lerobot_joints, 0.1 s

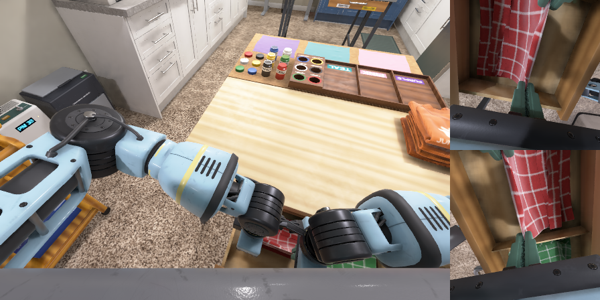R joints 89 50 -99 143 53 -87 26, 266 -182 746, 0 0 -100, 94 -35 0, 3. L joints 109 -1 -109 107 74 -75 2, 310 -65 745, 0 0 -100, -94 35 0, 3. Torso joints 379. Base. Head 0 53. Camera 199 0 1273, 61 0 -80, 0 -100 0
{"right_j1.pos": 89.1, "right_j2.pos": 50.1, "right_j3.pos": -98.9, "right_j4.pos": 143.3, "right_j5.pos": 52.9, "right_j6.pos": -87.1, "right_j7.pos": 26.0, "right_grip.pos": 3, "left_j1.pos": 108.6, "left_j2.pos": -0.8, "left_j3.pos": -109.3, "left_j4.pos": 107.4, "left_j5.pos": 73.8, "left_j6.pos": -75.4, "left_j7.pos": 1.7, "left_grip.pos": 3, "t1.pos": 378.5, "forward.pos": 0.0, "left.pos": 0.0, "turn_left.pos": 0.0, "pan.pos": 0.0, "tilt.pos": 52.8}

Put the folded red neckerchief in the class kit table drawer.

{"right_j1.pos": 86.8, "right_j2.pos": 49.0, "right_j3.pos": -100.4, "right_j4.pos": 142.9, "right_j5.pos": 49.5, "right_j6.pos": -87.1, "right_j7.pos": 27.4, "right_grip.pos": 1, "left_j1.pos": 107.1, "left_j2.pos": -1.0, "left_j3.pos": -110.8, "left_j4.pos": 108.0, "left_j5.pos": 71.8, "left_j6.pos": -74.9, "left_j7.pos": 3.3, "left_grip.pos": 5, "t1.pos": 378.5, "forward.pos": 0.0, "left.pos": -0.1, "turn_left.pos": 0.0, "pan.pos": 0.0, "tilt.pos": 52.8}
